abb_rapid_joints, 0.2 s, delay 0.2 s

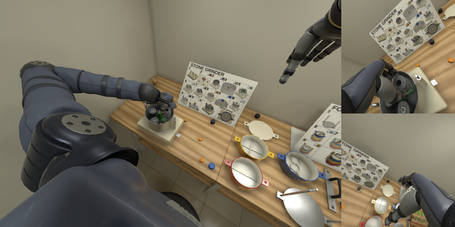R joints 105 15 -72 91 -111 101 -110, 550 3 517, 0 0 -100, 100 0 0, 96, tips 15 -12 123, 21 106 124, 4 106 125, -13 107 122, -28 104 102. L joints 43 85 -67 132 35 -59 71, 426 340 197, 0 0 -100, -99 -14 0, 25, tips 15 -19 124, 15 -73 125, 6 -44 63, -10 -42 56, -22 -41 51. Torso joints 806. Base. Head 40 52. Camera 108 49 711, 48 40 -78, 64 -77 0
T_ROB_R: MoveAbsJ [105.0,15.3,-72.1,91.0,-111.4,101.3,-109.8], vmax, fine, tool0;
T_ROB_R: g_MoveTo 96.0;
T_ROB_R: Set_thumb [14.9,-12.0,123.1];
T_ROB_R: Set_index [21.1,105.7,124.2];
T_ROB_R: Set_middle [3.9,106.2,125.3];
T_ROB_R: Set_ring [-12.6,106.7,121.6];
T_ROB_R: Set_little [-28.2,104.4,102.2];
T_ROB_L: MoveAbsJ [43.3,84.6,-67.0,131.8,34.5,-58.7,71.3], vmax, fine, tool0;
T_ROB_L: g_MoveTo 24.6;
T_ROB_L: Set_thumb [15.0,-19.2,124.4];
T_ROB_L: Set_index [14.8,-73.2,125.2];
T_ROB_L: Set_middle [6.4,-44.5,62.8];
T_ROB_L: Set_ring [-10.3,-41.9,56.1];
T_ROB_L: Set_little [-21.7,-41.5,51.0];
Set_torso [806.4];
Set_base [0.0,0.0,0.0];
Set_head [40.0,51.6];

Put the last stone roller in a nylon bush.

T_ROB_R: Set_thumb [14.9,-11.9,123.1];
T_ROB_L: MoveAbsJ [42.6,82.9,-67.6,131.0,32.6,-59.8,71.7], vmax, fine, tool0;
T_ROB_L: g_MoveTo 9.7;
T_ROB_L: Set_thumb [16.1,-36.9,121.0];
T_ROB_L: Set_index [17.0,-55.7,121.3];
T_ROB_L: Set_ring [-10.5,-42.1,56.0];
T_ROB_L: Set_little [-20.9,-40.6,51.5];
Set_base [-0.1,0.0,0.0];
Set_head [39.9,51.6];
